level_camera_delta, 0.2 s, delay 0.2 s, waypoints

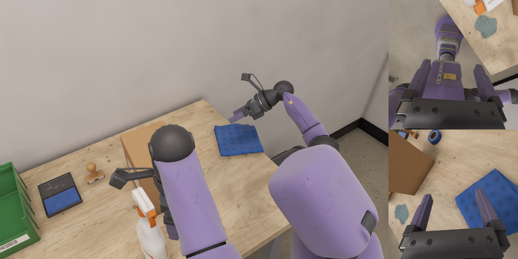R 113 698 831, -82 57 3, 29 37 89, 68. L -44 508 329, 0 100 0, 23 0 97, 68. Camera 844, -2 67 74, 100 3 0

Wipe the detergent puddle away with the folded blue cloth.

R526491508480520508500 L500500501500500500500
